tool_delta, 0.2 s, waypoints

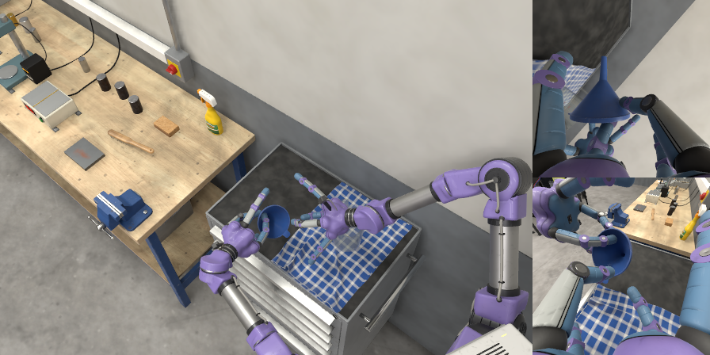R 8 1435 869, -83 48 29, 55 58 60, 39, tips 0 -29 179, 146 0 157, 0 30 179, -144 0 159. L -125 1425 884, 50 24 83, -84 -10 53, 0, tips 0 9 177, 115 0 177, 0 -8 178, -116 0 176. Camera 1640, -6 81 59, 100 7 0

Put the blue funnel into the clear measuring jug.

R502504502499502497501t500499500i500500500m500501499r498500498 L501500503499501501501t500488493i500500500m500521485r500500500
